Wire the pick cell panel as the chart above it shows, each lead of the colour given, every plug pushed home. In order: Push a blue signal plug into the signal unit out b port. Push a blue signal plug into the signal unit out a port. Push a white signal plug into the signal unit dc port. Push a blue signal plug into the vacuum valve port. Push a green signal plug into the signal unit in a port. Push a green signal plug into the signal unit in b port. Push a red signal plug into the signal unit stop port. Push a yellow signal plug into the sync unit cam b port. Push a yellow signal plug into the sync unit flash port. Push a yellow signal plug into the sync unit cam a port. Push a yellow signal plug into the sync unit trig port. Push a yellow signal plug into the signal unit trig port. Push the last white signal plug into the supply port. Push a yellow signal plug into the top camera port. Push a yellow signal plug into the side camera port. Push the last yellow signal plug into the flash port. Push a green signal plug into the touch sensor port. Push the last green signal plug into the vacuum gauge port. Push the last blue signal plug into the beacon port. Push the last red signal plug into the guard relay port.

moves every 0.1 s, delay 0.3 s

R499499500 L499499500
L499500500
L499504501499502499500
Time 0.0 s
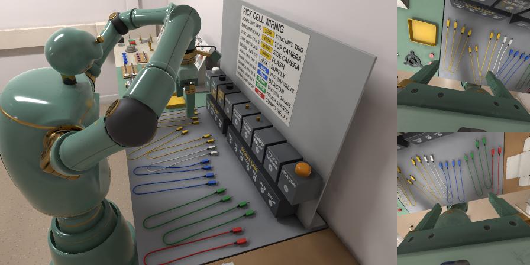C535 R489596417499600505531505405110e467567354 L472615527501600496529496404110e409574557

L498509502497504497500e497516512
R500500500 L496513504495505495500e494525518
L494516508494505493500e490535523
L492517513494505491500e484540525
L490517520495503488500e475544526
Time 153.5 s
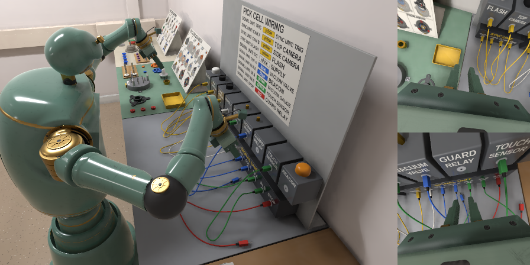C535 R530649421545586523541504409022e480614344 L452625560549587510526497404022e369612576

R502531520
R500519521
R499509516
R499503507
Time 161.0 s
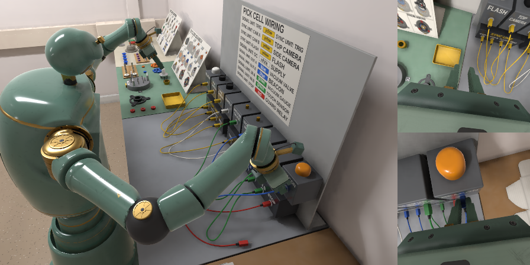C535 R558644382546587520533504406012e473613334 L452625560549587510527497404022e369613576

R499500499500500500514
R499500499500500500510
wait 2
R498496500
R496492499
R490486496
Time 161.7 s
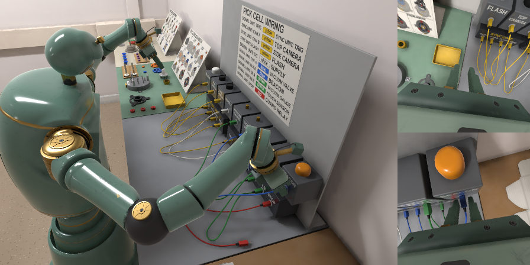C535 R558644381546587520533504406022e473613334 L452625560549587510526497404022e369613576

R483482491
R473484484
R464492476
R460502472
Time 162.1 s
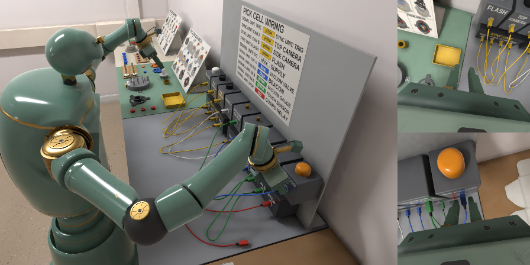C535 R556641381546586520533504406022e472612333 L452625560549587510526497404022e369613576

R461511472
R467522477500501501500
R476536483500504501500
R486546489500507501500
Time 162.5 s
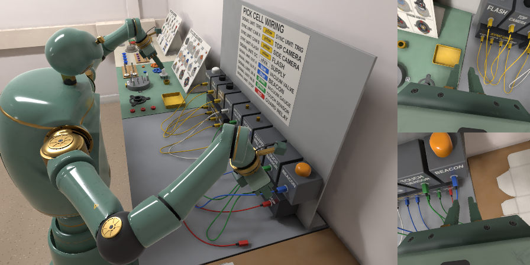C535 R542637372547586520533503406022e461612322 L452625560549587510526497404022e369613576

R495549495500508500500
R500546499500507500500
R502542501500506500500
R502534501500504500500
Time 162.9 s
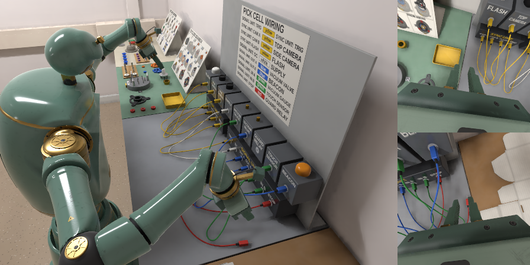C535 R532651364547586517527504404022e449614314 L452625560549587510526497404022e369613576

R501524500500503500500
R500513500
hold
hold
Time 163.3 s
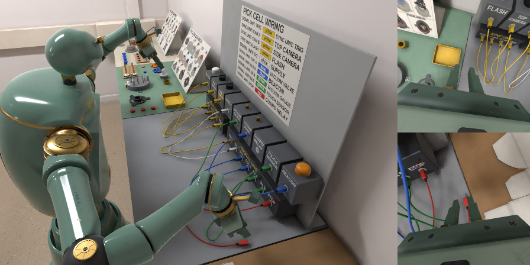C535 R532669364549587512519503402022e450617314 L452625560549587510526497404022e369613576

hold
R500504500500500500507
R500509500
R500515500500499500500
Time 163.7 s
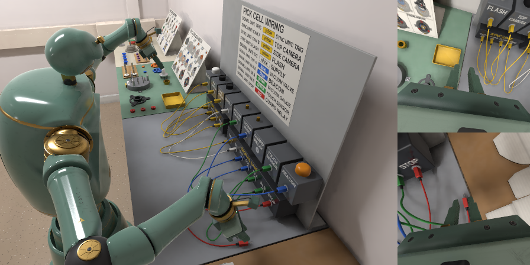C535 R533673364549586512517504402022e450618315 L452625560549587510526497404022e369613576

R500518499500498500500
R499518499
R499515499
R499509500
